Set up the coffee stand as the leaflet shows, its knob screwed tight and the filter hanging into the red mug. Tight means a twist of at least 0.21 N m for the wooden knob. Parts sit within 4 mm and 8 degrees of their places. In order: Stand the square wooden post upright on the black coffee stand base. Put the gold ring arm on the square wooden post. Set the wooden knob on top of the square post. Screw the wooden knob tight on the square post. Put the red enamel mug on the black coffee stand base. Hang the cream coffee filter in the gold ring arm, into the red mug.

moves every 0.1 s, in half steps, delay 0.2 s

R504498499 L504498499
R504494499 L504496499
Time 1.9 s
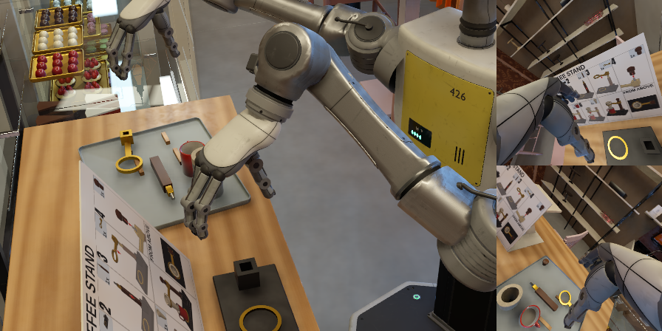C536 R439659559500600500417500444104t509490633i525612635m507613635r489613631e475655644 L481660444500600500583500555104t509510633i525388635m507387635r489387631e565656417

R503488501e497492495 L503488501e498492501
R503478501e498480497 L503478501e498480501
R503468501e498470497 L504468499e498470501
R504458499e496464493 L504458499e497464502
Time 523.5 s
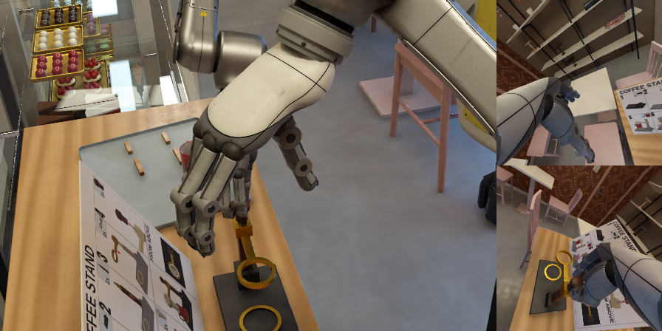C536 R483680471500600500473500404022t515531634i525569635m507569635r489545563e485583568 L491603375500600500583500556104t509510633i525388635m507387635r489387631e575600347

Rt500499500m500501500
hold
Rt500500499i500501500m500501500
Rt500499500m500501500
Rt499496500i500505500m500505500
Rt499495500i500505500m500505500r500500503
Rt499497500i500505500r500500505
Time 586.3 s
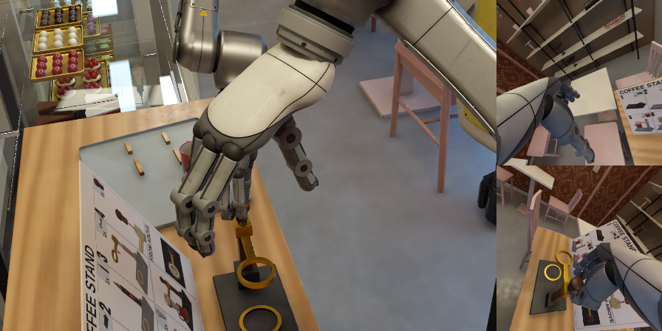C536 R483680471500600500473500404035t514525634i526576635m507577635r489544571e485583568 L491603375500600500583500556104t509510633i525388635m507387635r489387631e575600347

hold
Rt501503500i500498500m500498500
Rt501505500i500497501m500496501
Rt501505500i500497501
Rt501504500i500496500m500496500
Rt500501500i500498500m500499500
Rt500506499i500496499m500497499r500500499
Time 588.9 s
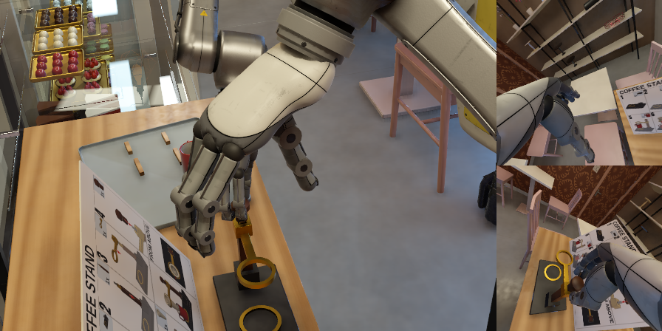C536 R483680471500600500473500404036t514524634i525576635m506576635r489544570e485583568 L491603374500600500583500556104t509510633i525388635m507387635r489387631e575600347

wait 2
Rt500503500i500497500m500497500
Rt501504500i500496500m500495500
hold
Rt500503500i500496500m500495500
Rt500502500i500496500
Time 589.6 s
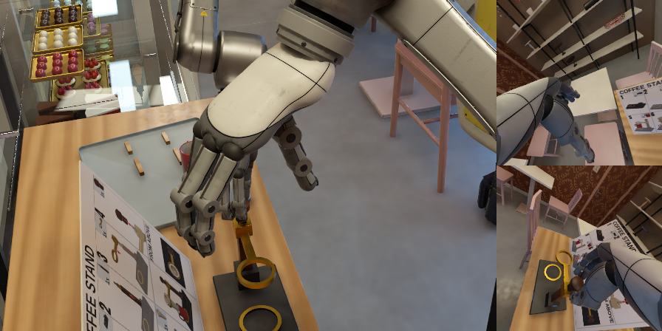C536 R483680471500600500473500404030t515527634i525574635m506573635r489544571e485583568 L491603374500600500583500556104t509510633i525388635m507387635r489387631e575600347

Rt500503500
Rt500501500i500501500
Rt500507498i500498499m500496498r500500498
Rt501512497i499496499m500494497r500500497
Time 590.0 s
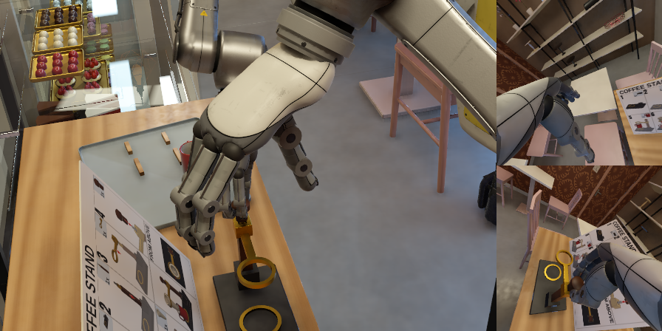C536 R483680471500600500473500404025t515529634i525570635m506570635r489544571e485583568 L491603374500600500583500556104t509510633i525388635m507387635r489387631e575600347

Rt501512497i499495499r500500497
Rt501513497i499495499m500493498r500500497
Rt500506499i500498499m500496499r500500499
Rt500499500i500501500m500500501r500500502
Rm500501500r500500502
Rt500499500i500501500
Rt500499500i500501500m500501499
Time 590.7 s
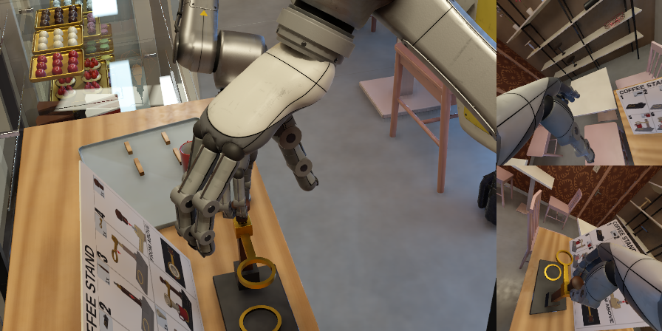C536 R483680471500600500473500404026t515529634i525570635m507571635r489544569e485583568 L491603374500600500583500556104t509510633i525388635m507387635r489387631e575600347

Ri500502500m500502500
Rt500497500i500503500m500504500
Rm500503500
Ri500502500m500503500r500500501
Ri500502500m500502500
Ri500502500m500502500r500500501
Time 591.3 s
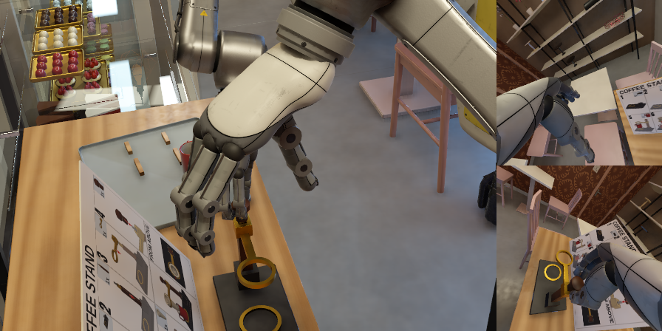C536 R483680471500600500473500404033t515526634i525575635m507576635r489544570e485583568 L491603374500600500583500556104t509510633i525388635m507387635r489387631e575600347

Rr500500501
Ri500502500
Rt500499500
Rt500502500i500498500m500497500
Rt501504500m500495500
hold
Ri500497500m500495500
Rt500503500
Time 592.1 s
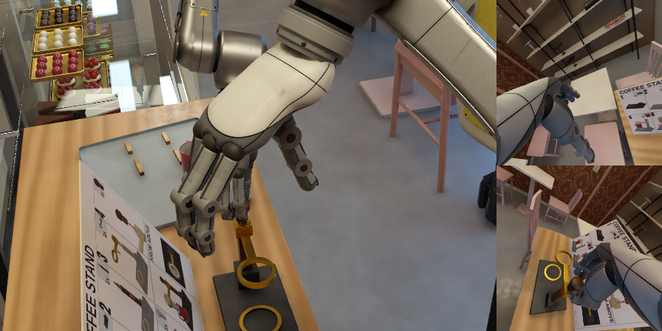C536 R483680471500600500473500404030t515528634i525574635m507573635r489544571e485583568 L491603374500600500583500556104t509510633i525388635m507387635r489387631e575600347

Rt500498500i500497500
Ri500497501m500501500
hold
Rt500507499i500500499m500497499
Rt501514497i499497498m500492497r500500497
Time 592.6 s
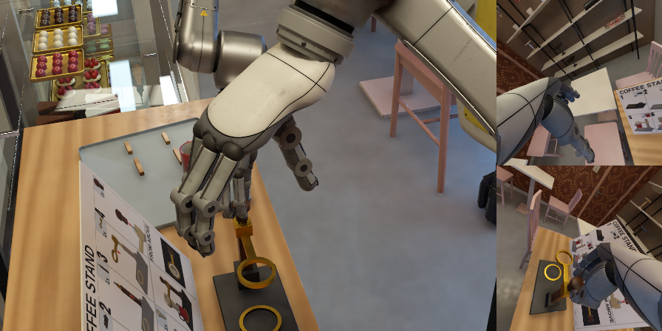C536 R483680471500600500473500404027t515527634i525570635m507571635r489544571e485583568 L491603374500600500583500556104t509510633i525388635m507387635r489387631e575600347

Rt502521494i499493497m500489496
Rt501509498i500496500m500495499r500500499
Rt500497500i500500501m500501500r500500502
Ri500501501m500502500
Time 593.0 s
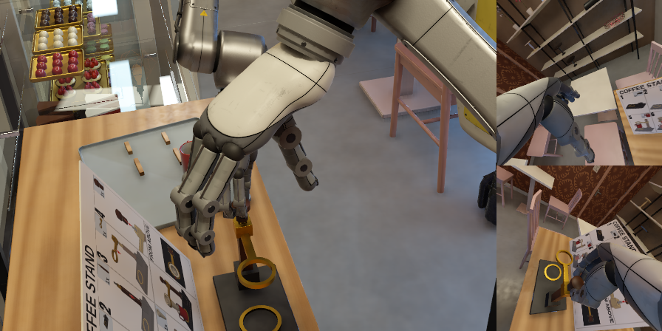C536 R483680471500600500473500404023t515531633i525570635m507569635r489544569e485583568 L491603375500600500583500556104t509510633i525388635m507387635r489387631e575600347

Rt499497500i500502500m500502500
Rt500498500i500502500m500502500
Rt500498500i500502500m500502500
Rt499497500i500505500m500505500
Rr500500501
Rt500499501
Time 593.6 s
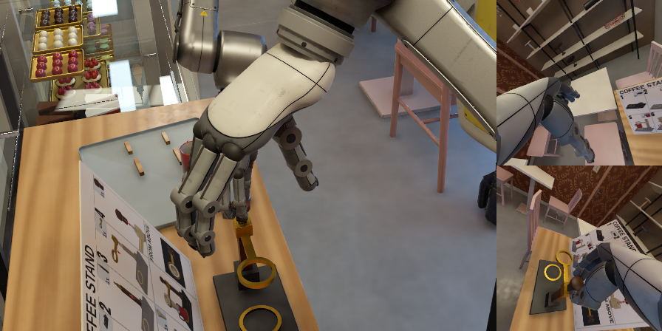C536 R483680471500600500473500404029t515527633i525572635m507572635r489544571e485583568 L491603374500600500583500556104t509510633i525388635m507387635r489387631e575600347

hold
hold
hold
hold
hold
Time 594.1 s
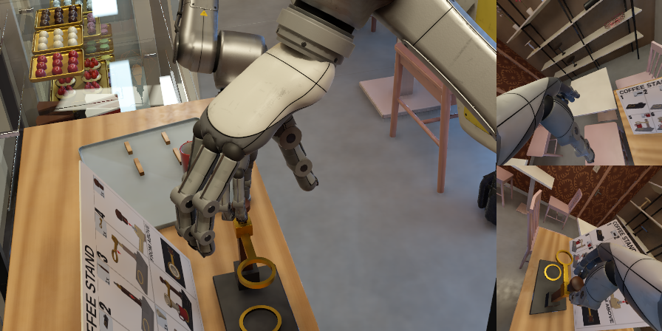C536 R483680471500600500473500404035t514525634i525576635m507576635r489544571e485583568 L491603374500600500583500556104t509510633i525388635m507387635r489387631e575600347

Rt501504500i500497500m500497500
Rt501506500i500495500m500495500
Rt501506500
Rt501505500i500495500m500495500
Rt500503499i500499500m500499500
Rt501510497i499497499m500496498r500500498
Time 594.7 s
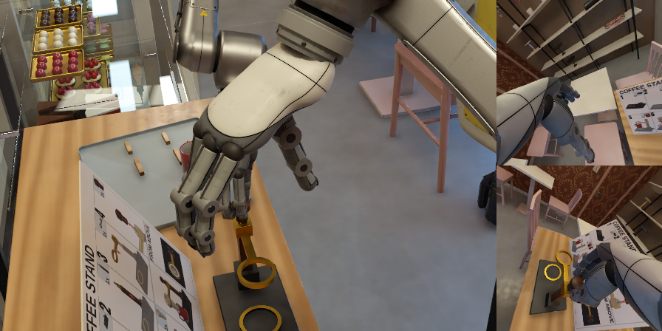C536 R483680471500600500473500404026t515529635i525572635m507572635r489544571e485583568 L491603375500600500583500556104t509510633i525388635m507387635r489387631e575600347

Rt502519494i499493498m499493497r500500497
Rt502521493i499491497m499492496r500500497
Rt502521493i499491497m500491496r500500497
Rt502522493i499489497m500490496r500500497
Rt502522493r500500497
Rt502522493r500500497
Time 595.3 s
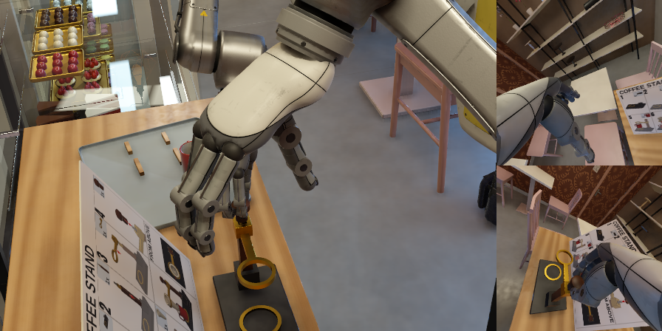C536 R483680471500600500473500404022t516532634i525570635m507570634r489544568e485583568 L491603375500600500583500556104t509510633i525388635m507387635r489387631e575600347

Rt502522493i498490497m500491497r500501497
Rt501511497i499495499m500495499r500500499
Rt500501500i500501500m500500499r500500502
Rt500499500m500501500
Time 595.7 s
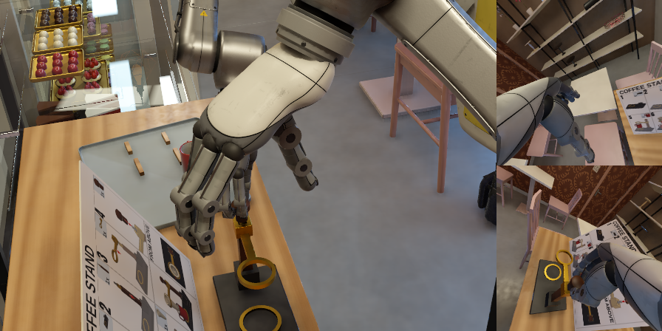C536 R483680471500600500473500404021t516532634i526569635m507569634r489544564e485583568 L491603375500600500583500556104t509510633i525388635m507387635r489387631e576600347

Ri500501500
Rt500500499i500501500m500501500
Rm500501500
Rt500497500i500504500m500505500
Rm500504500
Rt499497500m500502500
